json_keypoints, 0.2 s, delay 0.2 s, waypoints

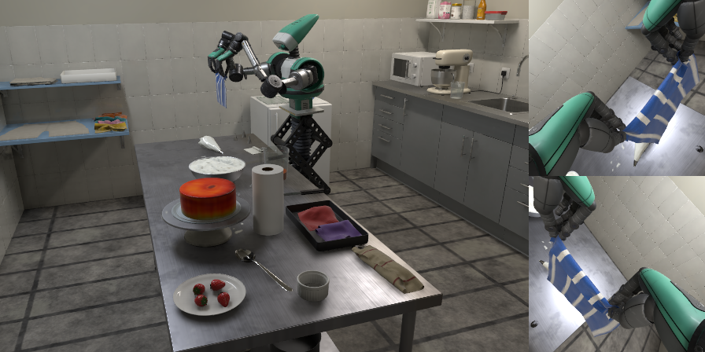R 481 -95 1253, 2 1 -100, 93 37 2, 0, tips 14 37 125, 20 49 125, 4 50 125, -13 47 122, -27 49 109. L 482 77 1254, 1 0 -100, -94 35 -2, 0, tips 15 -37 125, 21 -49 125, 3 -47 125, -12 -47 122, -28 -49 109. Base. Camera 1143 2637 1594, -31 -89 -34, -94 33 -1
{"right": {"points": [478.3, -96.6, 1373.4, 471.2, -99.1, 1253.2, 489.8, -91.7, 1253.6], "thumb": [13.9, 37.2, 124.8], "index": [20.4, 49.3, 125.3], "middle": [4.3, 50.2, 125.1], "ring": [-12.8, 46.5, 122.0], "little": [-27.2, 48.8, 109.0]}, "left": {"points": [480.3, 77.9, 1374.2, 472.7, 80.9, 1254.1, 491.4, 74.0, 1254.4], "thumb": [15.0, -37.2, 124.9], "index": [21.4, -48.9, 125.2], "middle": [3.2, -46.9, 125.5], "ring": [-12.3, -47.3, 121.9], "little": [-28.0, -49.1, 109.0]}, "base": [0.0, 0.0, 0.000]}

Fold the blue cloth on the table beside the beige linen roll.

{"right": {"points": [477.8, -97.3, 1374.0, 470.9, -99.9, 1253.8, 489.5, -92.4, 1254.3], "thumb": [17.2, 56.9, 117.0], "index": [19.6, 38.0, 120.2], "middle": [4.6, 45.3, 122.5], "ring": [-12.8, 47.4, 122.0], "little": [-27.9, 49.5, 108.9]}, "left": {"points": [479.5, 78.5, 1374.7, 472.3, 81.7, 1254.5, 491.0, 74.7, 1254.9], "thumb": [16.7, -56.4, 117.9], "index": [20.0, -39.6, 121.3], "middle": [4.7, -42.8, 122.8], "ring": [-12.3, -48.1, 121.9], "little": [-27.9, -49.8, 108.9]}, "base": [0.0, -0.2, 0.000]}
